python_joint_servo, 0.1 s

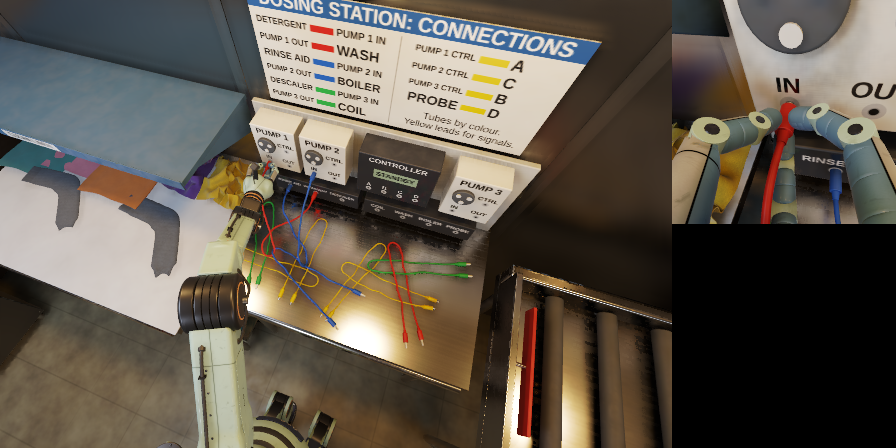R joints -28 42 83 25 -30 103, 729 344 1082, 93 27 -25, 10 -83 -56, 8, tips 0 -10 146, 11 6 146, -11 7 147. Torso joints 280. Base. Camera 199 -141 1909, 44 20 -88, 38 -93 -2
arm.servo_j([-0.492, 0.732, 1.448, 0.432, -0.523, 1.792])
arm.gripper.move(0.008)
arm.move_thumb(0.000, -0.010, 0.146)
arm.move_index(0.011, 0.006, 0.146)
arm.move_middle(-0.011, 0.007, 0.147)
torso.move(0.280)
base.move(0.000, 0.000, 0.000)

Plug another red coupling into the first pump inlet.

arm.servo_j([-0.486, 0.757, 1.403, 0.436, -0.499, 1.784])
arm.gripper.move(0.036)
arm.move_thumb(0.000, 0.019, 0.125)
arm.move_index(-0.025, -0.014, 0.113)
arm.move_middle(0.026, -0.015, 0.112)
